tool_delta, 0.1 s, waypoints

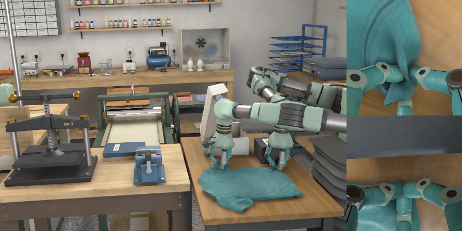R 392 612 1374, -6 100 -4, 86 3 -51, 0, tips 0 -10 143, 7 3 142, -6 3 142. L 170 612 1409, -8 100 6, -91 -9 40, 3, tips 0 11 143, 8 -3 141, -8 -3 142. Base. Camera 622, -1 27 96, 100 3 0

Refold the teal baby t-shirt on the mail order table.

R494502491501502500511t500516490i480489484m520489484 L510497477500500500505t500483490i479511485m521511485 B500501500
